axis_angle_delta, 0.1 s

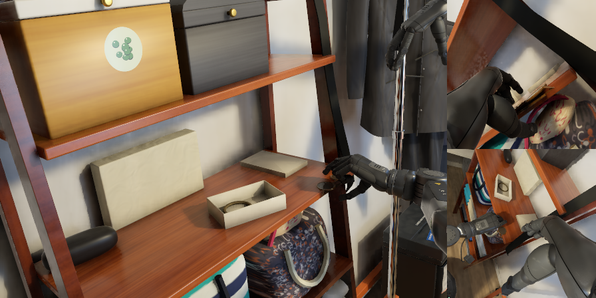R 257 -160 274, 0 0 -100, 100 0 0, 96, tips 15 -12 123, 21 106 124, 4 106 125, -13 107 122, -28 104 102. L 465 -135 1, 72 -40 -57, -42 40 -82, 41, tips 15 -5 125, 15 -79 125, 6 -43 75, -10 -40 66, -21 -39 59. Camera 698 806 466, 3 -94 -34, -99 0 -11

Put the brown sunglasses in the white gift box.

left position: 0.0 0.0 0.0; gripper: 2.9; thumb: 0.0 -1.1 0.0; index: 0.0 0.5 0.0; middle: 0.0 0.0 0.0; ring: 0.0 0.0 0.0; little: 0.1 0.0 -0.1
